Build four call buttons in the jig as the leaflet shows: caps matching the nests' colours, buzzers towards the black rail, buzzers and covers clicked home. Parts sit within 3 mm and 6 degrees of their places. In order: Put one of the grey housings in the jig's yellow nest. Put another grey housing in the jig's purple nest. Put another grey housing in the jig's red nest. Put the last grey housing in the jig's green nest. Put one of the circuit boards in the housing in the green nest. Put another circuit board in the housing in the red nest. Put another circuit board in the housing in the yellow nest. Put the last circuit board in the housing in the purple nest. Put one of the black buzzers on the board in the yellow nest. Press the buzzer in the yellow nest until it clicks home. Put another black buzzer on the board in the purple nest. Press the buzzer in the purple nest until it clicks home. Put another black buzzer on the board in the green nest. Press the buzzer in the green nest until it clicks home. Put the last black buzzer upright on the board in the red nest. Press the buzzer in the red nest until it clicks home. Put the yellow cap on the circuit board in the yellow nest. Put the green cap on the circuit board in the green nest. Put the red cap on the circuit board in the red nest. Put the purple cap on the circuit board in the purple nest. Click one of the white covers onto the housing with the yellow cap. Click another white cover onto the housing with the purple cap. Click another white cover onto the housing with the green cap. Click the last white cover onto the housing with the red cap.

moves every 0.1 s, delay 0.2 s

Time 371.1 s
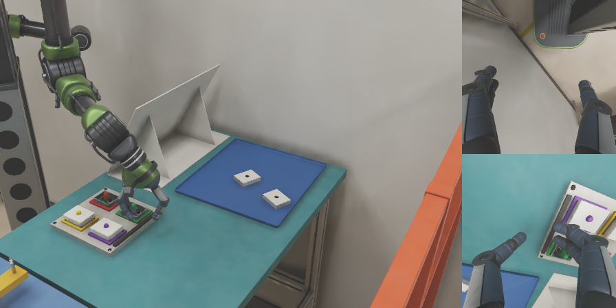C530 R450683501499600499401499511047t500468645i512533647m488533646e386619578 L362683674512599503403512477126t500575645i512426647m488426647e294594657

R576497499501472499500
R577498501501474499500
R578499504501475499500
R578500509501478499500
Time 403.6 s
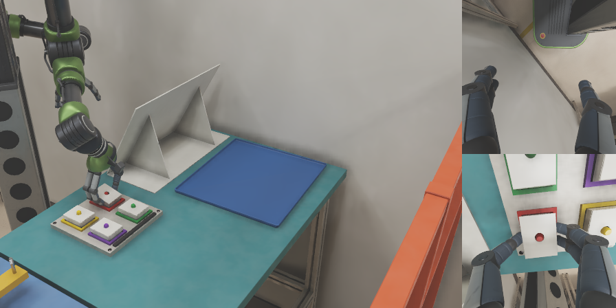C530 R414694539500600497445497416045t500469645i512531646m488531646e381612604 L362683674512599503403512477126t500575645i512426647m488426647e294594657

hold
R500503501t500514497i500489498m500488498
R500501501t500500499i500500501m500500501
R500499501t500499500i500501500m500501500
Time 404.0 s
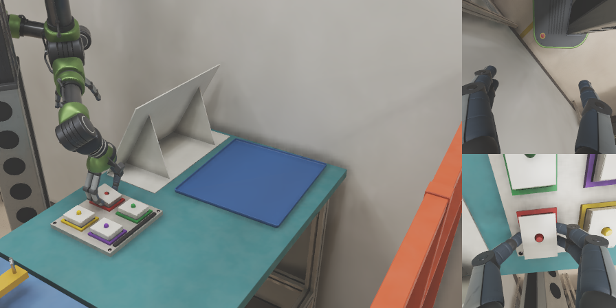C530 R414694539500600497446497416045t500469645i512531646m488531646e382612604 L362683674512599503403512477126t500575645i512426647m488426647e294594657

R500498500t500498500i500502500m500502500
R501497500502500503500t500497500i500503499m500503499
R502496498505500506500t500496500i500503500m500504500
R503495497508500510500m500503500
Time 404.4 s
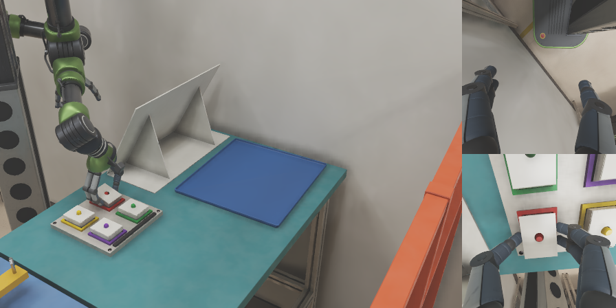C530 R414694539499600498445498416050t500466645i512533646m488533646e381612604 L362683674512599503403512477126t500575645i512426647m488426647e294594657

R503495496510500511500t500497500
R503496497508500510500i500501500
R502497498505500506500m500501500
Ri500501500
